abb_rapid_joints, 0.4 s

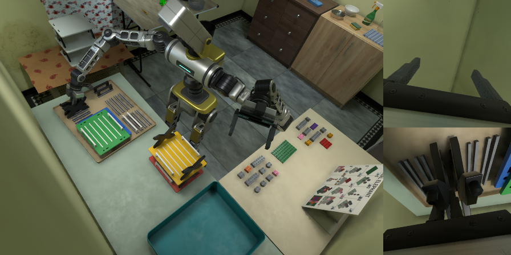R joints 71 66 -103 67 90 -34 10, 517 -508 65, 42 -4 -91, 9 100 0, 12. L joints 145 92 -87 116 -117 80 -146, 393 490 652, 93 34 -17, -34 94 0, 110. Torso joints 478. Base. Camera 875 558 1268, -51 -30 -81, -64 76 12
T_ROB_R: MoveAbsJ [71.2,65.8,-103.3,67.4,90.1,-34.1,9.6], vmax, fine, tool0;
T_ROB_R: g_MoveTo 11.7;
T_ROB_L: MoveAbsJ [145.0,91.8,-87.4,116.2,-117.2,79.6,-145.6], vmax, fine, tool0;
T_ROB_L: g_MoveTo 110.0;
Set_torso [477.7];
Set_base [0.0,0.0,0.0];

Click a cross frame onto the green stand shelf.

T_ROB_R: MoveAbsJ [78.9,69.8,-105.3,73.3,88.5,-39.6,11.6], vmax, fine, tool0;
T_ROB_R: g_MoveTo 0.0;
T_ROB_L: MoveAbsJ [145.0,91.7,-87.3,116.0,-117.1,79.7,-145.6], vmax, fine, tool0;
Set_torso [476.9];
